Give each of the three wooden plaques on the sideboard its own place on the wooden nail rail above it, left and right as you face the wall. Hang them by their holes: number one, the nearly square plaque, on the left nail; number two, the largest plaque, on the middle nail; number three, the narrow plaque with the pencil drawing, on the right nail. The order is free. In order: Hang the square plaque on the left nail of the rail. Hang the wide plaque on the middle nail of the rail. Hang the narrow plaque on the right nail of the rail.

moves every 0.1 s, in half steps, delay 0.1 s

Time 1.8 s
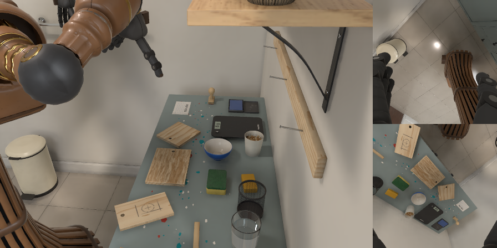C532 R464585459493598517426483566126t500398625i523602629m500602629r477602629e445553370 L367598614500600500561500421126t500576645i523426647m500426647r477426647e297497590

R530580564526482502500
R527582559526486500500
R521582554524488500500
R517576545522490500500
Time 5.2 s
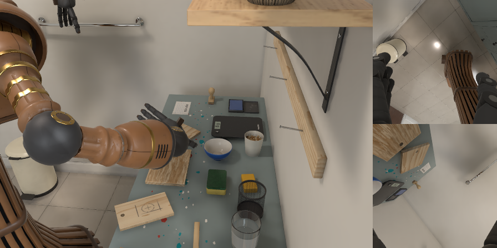C532 R482648475489537592419443513126t500398625i523602629m500602629r477602629e439582367 L367598614500600500561500421126t500576645i523426647m500426647r477426647e297497590

R487516490514522488500e499482496
R486520500504524487500e493490493
R485528508496526487500e476516488
R483530519490528488500e462538486
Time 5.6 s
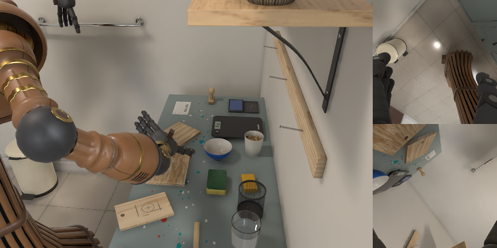C532 R480653473508527596417448521126t500398625i523602629m500602629r477602629e437580365 L367598614500600500561500421126t500576645i523426647m500426647r477426647e297496590

R485524532484526489500e452556486
R489514531483522493500e457554491
R490508523484516497500
R487508518484510499500
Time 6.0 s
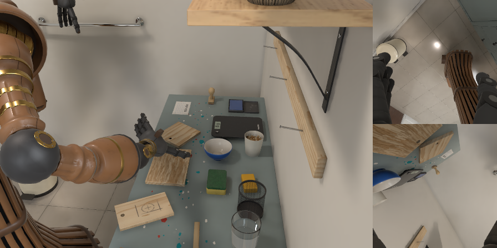C532 R477658478528535589420457542126t500398625i523602629m500602629r477602629e428590363 L367598614500600500561500421126t500576645i523426647m500426647r477426647e297497590

R489506516484510499500
R493498517482518497500e471538503
R497490518478524496500e468552509
R507486521474528498500
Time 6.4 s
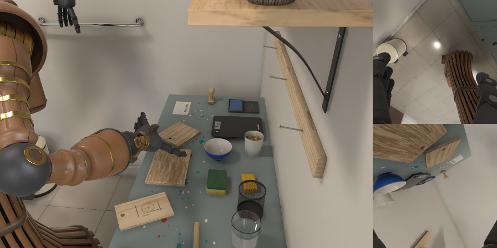C532 R475660482538547579425465556126t500398625i523602629m500602629r477602629e420601364 L367598614500600500561500421126t500576645i523426647m500426647r477426647e297497590

R510492524473522502500
R504502535475508506500
R496506548476498510500
R499510555475496514500
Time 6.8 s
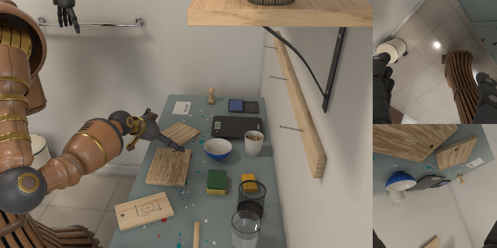C532 R477659488546562564433476571126t500398625i523602629m500602629r477602629e408627379 L367598614500600500561500421126t500576645i523426647m500426647r477426647e297497590

R509512556473496514500
R513512557473496516500
R514514561471496517500
R516516565471494517500
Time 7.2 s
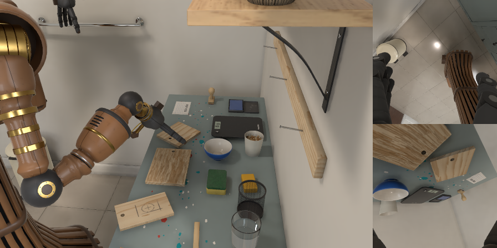C532 R478662501536578552433483572126t500398625i523602629m500602629r477602629e405648415 L367598614500600500561500421126t500576645i523426647m500426647r477426647e297497590

R516516565471492517500
R516516563470492519500
R514518563470494519500
R512518561471494517500
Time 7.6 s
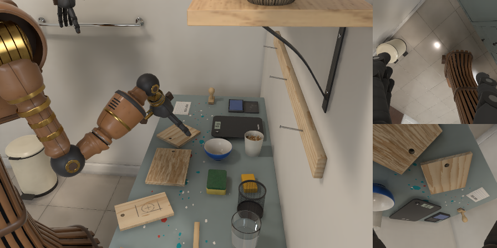C532 R482666515522591535431489571126t500398625i523602629m500602629r477602629e410650449 L367598614500600500561500421126t500576645i523426647m500426647r477426647e297497590

R511520555471492515500
R510520550471492515500
R511516544471494515500
R510514538476494512500
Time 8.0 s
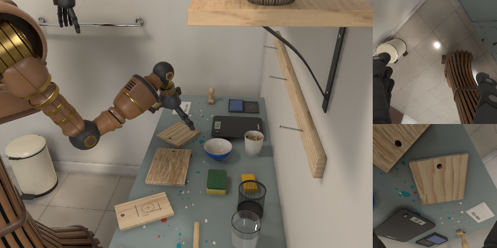C532 R484671525509598518428495569126t500398625i523602629m500602629r477602629e415644466 L367598614500600500561500421126t500576645i523426647m500426647r477426647e297497590

R507516530480494511500
R503522519485496508500
R503528509491498503500
R499526504
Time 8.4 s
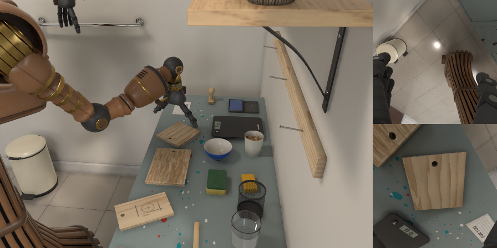C532 R485676532500600501425500566126t500398625i523602629m500602629r477602629e421637478 L367598614500600500561500421126t500576645i523426647m500426647r477426647e297497590

R500512500500500500500
hold
hold
R500498500
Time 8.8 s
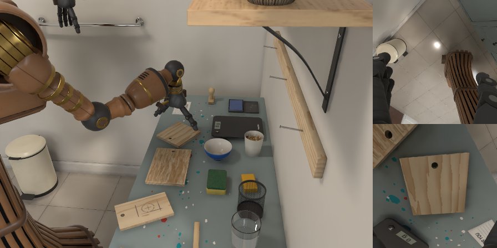C532 R485678532500600500425500566126t500398625i523602629m500602629r477602629e421637478 L367598614500600500561500421126t500576645i523426647m500426647r477426647e297497590

hold
R500502500t500504504i500495503m500495503r500495503
R502514500t500512510i500487508m500487508r500487508
R502528502t500512510
R504540503i500494504m500494504r500494504
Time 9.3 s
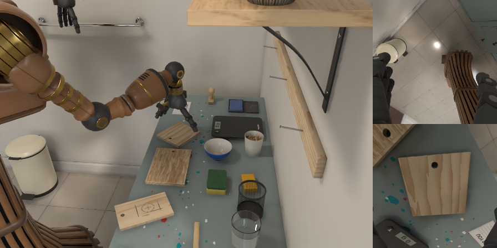C532 R486680533500600500425500566126t500403630i523594634m500594634r477594634e421637478 L367598614500600500561500421126t500576645i523426647m500426647r477426647e297497590

R504546501502500502500t500504503i500499500m500499500r500499500
R504542501i500495503m500495503r500495503
R502534500t500501501i500496502m500496502r500496502
R500522498t500508505i500493504m500493504r500493504
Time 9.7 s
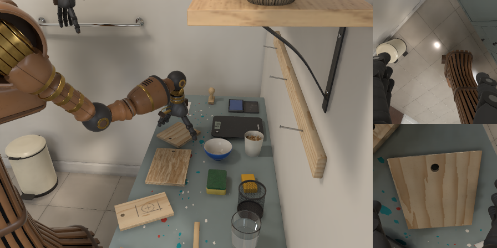C532 R487691533499600501425499566126t500409635i523588638m500588638r477588638e422637477 L367598614500600500561500421126t500576645i523426647m500426647r477426647e297497590

R498512498t500499500i500501500m500501500r500501500
Rt500506504i500497502m500497502r500497502
R498502500t500500501i500500501m500500501r500500501
Rt500505503i500497502m500497502r500497502
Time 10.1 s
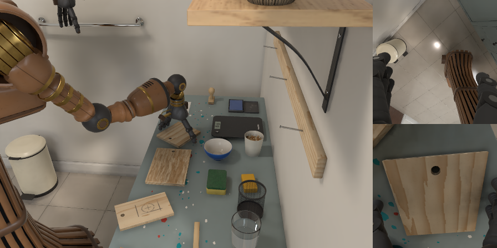C532 R486692533499600501425499566126t500412637i523586639m500586639r477586639e422637477 L367598614500600500561500421126t500576645i523426647m500426647r477426647e297497590

Rt500499500i500501500m500501500r500501500
Rt500506504i500496503m500496503r500496503
R498498500i500495503m500495503r500495503
R496498499t500508505i500493504m500493504r500493504
Rt500507504i500493504m500493504r500493504
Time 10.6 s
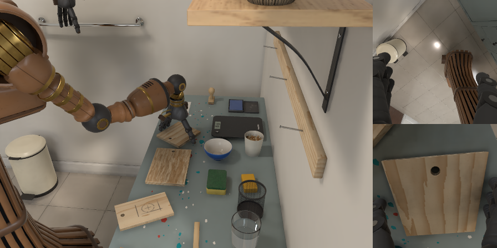C532 R486692533499600501425499566126t500416640i523583642m500583642r477583642e422637477 L367598614500600500561500421126t500576645i523426647m500426647r477426647e297497590

Rt500506503
Rt500505502i500495503m500495503r500495503
Ri500495502m500495502r500495502
Ri500494501m500494501r500494501
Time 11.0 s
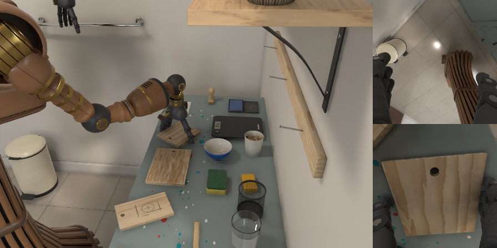C532 R486692533499600501425499566126t500422644i523576646m500576646r477576646e421638477 L367598614500600500561500421126t500576645i523426647m500426647r477426647e297497590

Ri500495501m500495501r500495501
R498500498500500500500t500503501i500494500m500494500r500494500
Rt500504501i500495500m500495500r500495500
Rt500501500i500495500m500495500r500495500
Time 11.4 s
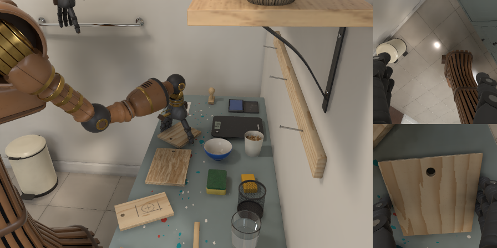C532 R486692533499600501425499566126t500423644i523571647m500571647r477571647e421638477 L367598614500600500561500421126t500576645i523426647m500426647r477426647e297497590

R500500500t500505503i500498501m500498501r500498501
Rt500516506i500494503m500494503r500494503
Rt500526508i500490504m500490504r500490504
Rt500527507i500488503m500488503r500488503
Rt500527507i500486503m500486503r500486503
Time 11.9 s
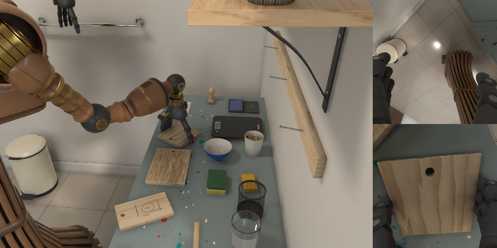C532 R486692533499600500425499566125t500425645i523568647m500568647r477568647e421638477 L367598614500600500561500421126t500576645i523426647m500426647r477426647e297497590

Rt500526507
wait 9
R500500500 L500496500
R500488500e500486500 L500486500e500486500
R500470500e500468500 L500470500e500470500
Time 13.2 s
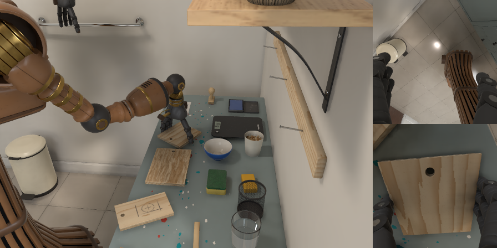C532 R486692533499600500425499566125t500425645i523568647m500568647r477568647e421638477 L367597614500600500561500421126t500576645i523426647m500426647r477426647e297497590

R500454500e500458500 L500456500e500458498
R498446498e500458500 L498446498e499454494
R498450498e500458500 L498450498e499456496
R500456500e500458500 L498458500e500460500
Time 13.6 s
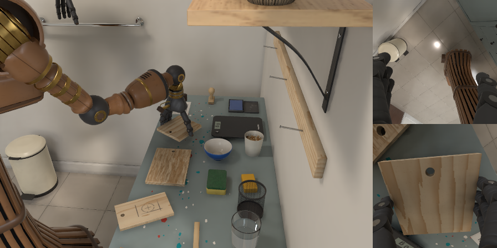C532 R486682533499600501425499566125t500425645i523568647m500568647r477568647e421630477 L367587614500600500561500421126t500576645i523426647m500426647r477426647e296488589

R500460500e500460500 L500462500e500460502
R500460500e500460500 L500460500e500460500
R500460500e500460500 L500460500e500460500
R500464500e500460500 L498466500e501462504
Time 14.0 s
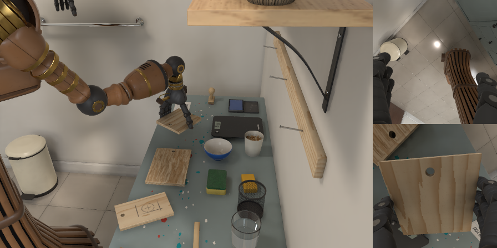C532 R486672533499600501425499566125t500425645i523568647m500568647r477568647e421619477 L367577614500600500561500421126t500576645i523426647m500426647r477426647e296477589

R500478500e500466500 L498478498e503472507
hold
R500498500
hold
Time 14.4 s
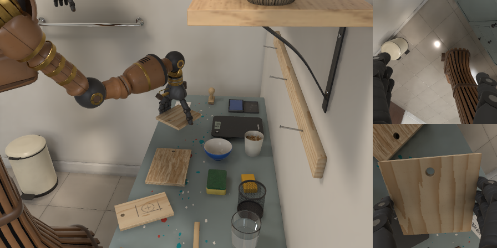C532 R486669533499600501425499566125t500425645i523568647m500568647r477568647e421614477 L367575614500600500561500421126t500576645i523426647m500426647r477426647e297474590

hold
hold
R502494498504504501500
R508492499510508504500
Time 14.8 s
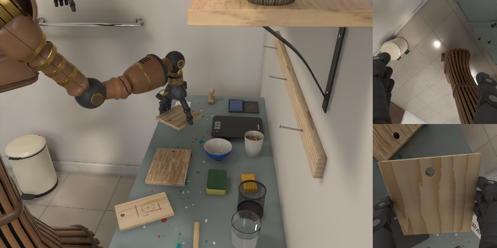C532 R486669533499600501425498567125t500425645i523568647m500568647r477568647e421614477 L367574614500600500561500421126t500576645i523426647m500426647r477426647e297474590

R514488498513514506500
R519484497517516507500
R521482497521520510500
R521482497523522510500
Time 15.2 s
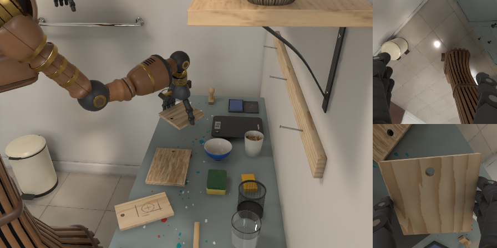C532 R489667533495599512433488573125t500425645i523568647m500568647r477568647e424615473 L367575614500600500561500421126t500576645i523426647m500426647r477426647e297473590

R525478498525522510500
R525478496524522512500
R523478498524524512500
R521480497525524510500
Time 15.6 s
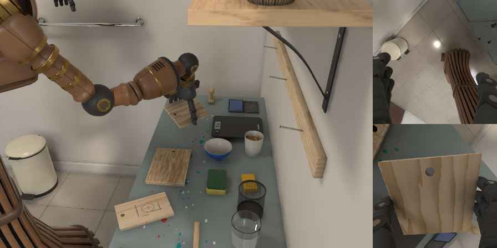C532 R495662533491594534451466580125t500425645i523568647m500568647r477568647e431615463 L367574614500600500561500421126t500576645i523426647m500426647r477426647e297474590

R521480495525522510500
R523478496524522512500
R525480498524524512500
R525480498524524512500
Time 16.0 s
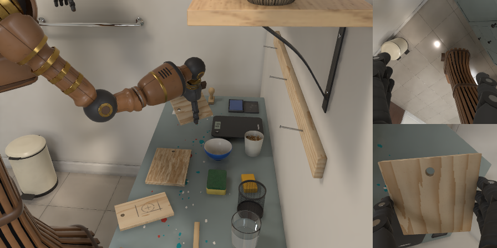C532 R499658532490586550467450580125t500425645i523568647m500568647r477568647e434615457 L367574614500600500561500421126t500576645i523426647m500426647r477426647e297474590

R523478496525524510500
R523478496525522510500
R521480497524522512500
R519480497524524512500
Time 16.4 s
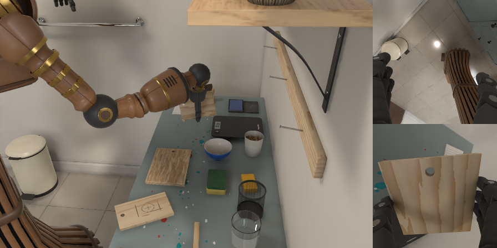C532 R505653532494575566485434574125t500425645i523568647m500568647r477568647e436615449 L367574614500600500561500421126t500576645i523426647m500426647r477426647e297474590

R519480495525524510500
R521478495525522510500
R523478496524522512500
R525476496524522512500t500525507
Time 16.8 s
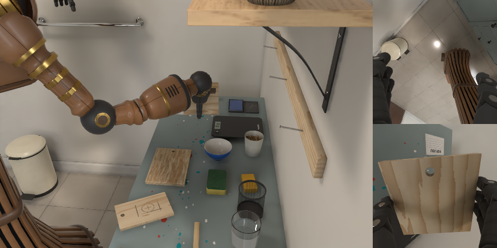C532 R510648532502559580507420559125t500425645i523568647m500568647r477568647e436616440 L367574614500600500561500421126t500576645i523426647m500426647r477426647e297473590

R523478496524524512500
R521480495524524512500
R519478497525522510500
R518478499525522510500
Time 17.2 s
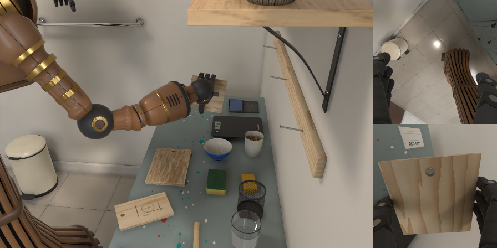C532 R516643531512544589523412541125t500425645i523568647m500568647r477568647e435617436 L367574614500600500561500421126t500576645i523426647m500426647r477426647e297473590

R520478499522524512500
R524476500522524512500
R522478502524522512500
R518480501524522512500
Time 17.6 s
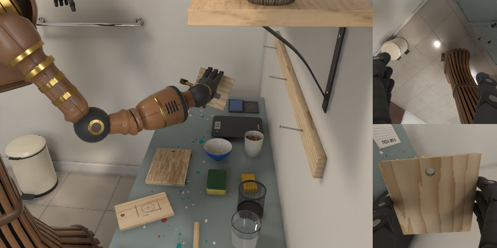C532 R521638531524530592537409519125t500425645i523568647m500568647r477568647e433618434 L367574614500600500561500421126t500576645i523426647m500426647r477426647e297473590

R518478501525524510500
R518476501525524510500
R518476499524524512500
R518476499522524512500
